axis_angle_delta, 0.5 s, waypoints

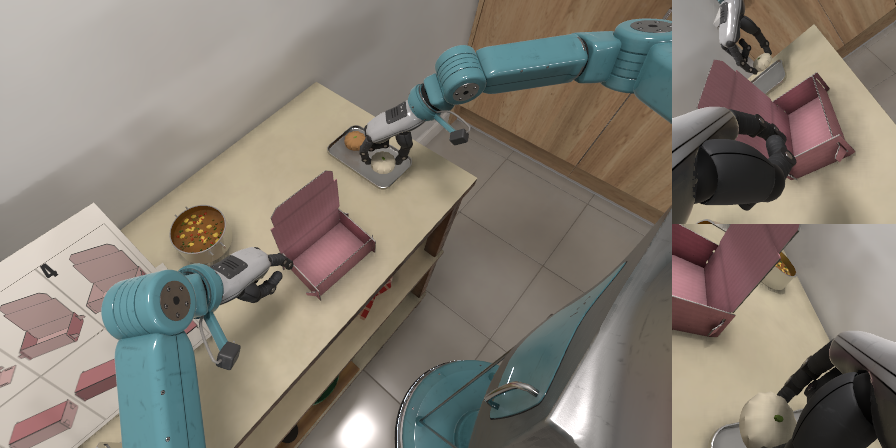R 540 -170 898, 6 2 -100, 74 68 6, 30, tips 15 14 124, 15 74 125, 6 45 63. L 496 188 936, 0 0 -100, -24 97 0, 0, tips 32 -78 94, 29 -110 121, 6 -41 64. Base. Camera 240 245 1511, 38 -34 -86, -74 -68 -5

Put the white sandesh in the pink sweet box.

right position: -6.4 10.5 0.6; rotation: 0.12 -0.44 0.89 7.0; gripper: 1.5; thumb: 0.1 1.1 -0.1; index: 0.1 -0.9 -0.2; middle: 0.0 0.0 0.0
left position: 0.0 0.0 0.0; thumb: 0.0 0.0 0.0; index: 0.0 0.0 0.0; middle: 0.0 0.0 0.0
base: 0.0 0.0 0.0
